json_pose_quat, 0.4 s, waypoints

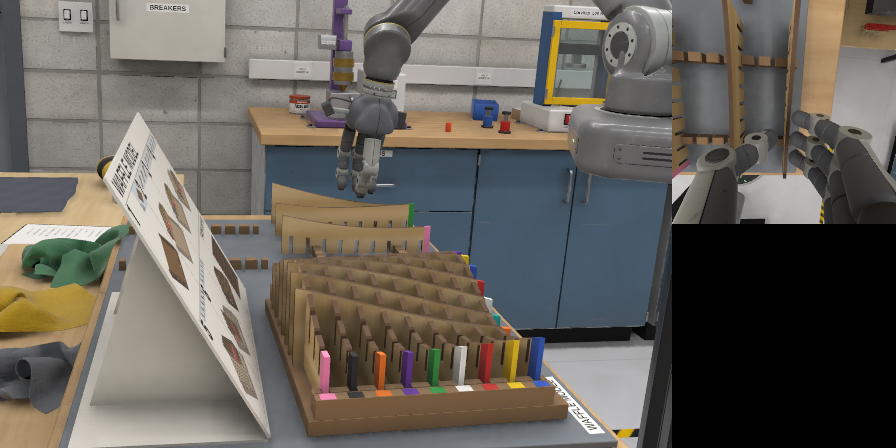R 541 -142 94, 13 0 -99, 37 -93 5, 15, tips 0 -21 176, 30 18 178, 0 18 178, -30 18 178. Base. Camera 275 1353 428, 19 -94 -27, -98 -21 5
{"arm": {"position": [0.541, -0.142, 0.094], "rotation": [0.011, 0.979, 0.192, 0.065], "gripper": 0.015, "thumb": [0.000, -0.021, 0.176], "index": [0.030, 0.018, 0.178], "middle": [0.000, 0.018, 0.178], "ring": [-0.030, 0.018, 0.178]}, "base": [0.000, 0.000, 0.000]}

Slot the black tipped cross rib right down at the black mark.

{"arm": {"position": [0.542, -0.150, 0.088], "rotation": [0.014, 0.979, 0.192, 0.063], "gripper": 0.016}}
